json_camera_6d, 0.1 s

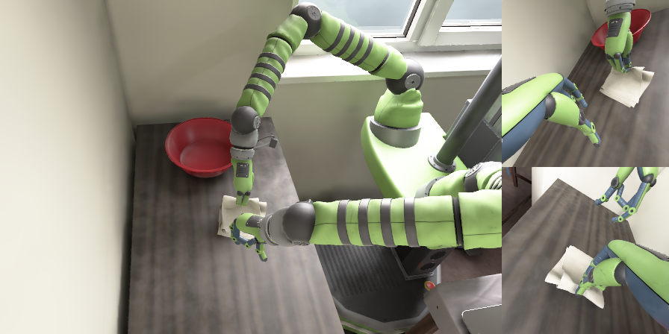R -23 99 1070, -7 61 79, -7 78 -62, 0, tips 16 31 146, 16 46 144, 6 36 68. L 0 201 879, -7 68 73, 83 45 -34, 37, tips 16 -4 146, 15 -79 144, 7 -33 82. Camera 1703, 7 -68 -73
{"right": {"position": [-0.023, 0.099, 1.070], "rotation": [0.995, 0.097, 0.008, -0.071, 0.784, -0.616], "gripper": 0.000, "thumb": [0.016, 0.031, 0.146], "index": [0.016, 0.046, 0.144], "middle": [0.006, 0.036, 0.068]}, "left": {"position": [0.000, 0.201, 0.879], "rotation": [0.558, -0.582, 0.592, 0.827, 0.451, -0.336], "gripper": 0.037, "thumb": [0.016, -0.004, 0.146], "index": [0.015, -0.079, 0.144], "middle": [0.007, -0.033, 0.082]}}

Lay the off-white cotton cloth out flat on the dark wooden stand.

{"right": {"position": [-0.024, 0.079, 1.046], "rotation": [0.990, 0.141, -0.023, -0.125, 0.774, -0.621], "gripper": 0.000, "thumb": [0.016, 0.048, 0.144], "index": [0.018, 0.030, 0.136], "middle": [0.007, 0.036, 0.066]}, "left": {"position": [0.000, 0.201, 0.879], "rotation": [0.558, -0.582, 0.592, 0.827, 0.451, -0.336], "gripper": 0.038, "thumb": [0.015, -0.003, 0.145], "index": [0.015, -0.079, 0.144], "middle": [0.007, -0.033, 0.081]}}
